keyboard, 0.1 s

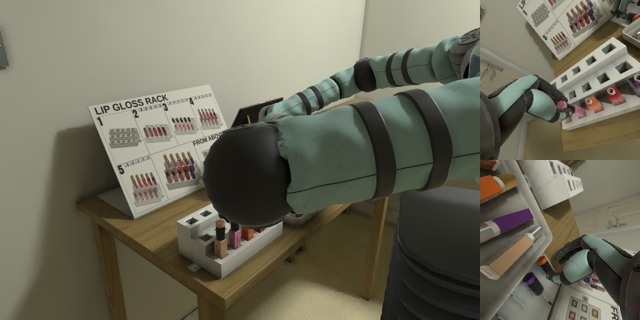R -8 424 918, -28 93 25, -66 0 -75, 25, tips 13 21 105, 18 58 105, 3 59 105. L -11 362 613, 1 100 -2, 92 -2 -39, 12, tips 13 -26 105, 18 -50 106, 4 -50 106. Base. Camera 466, 0 37 93, 100 0 0

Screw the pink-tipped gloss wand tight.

R> s1 x1 L> e9 x12 thumb 0 -1 -1 index 0 1 0
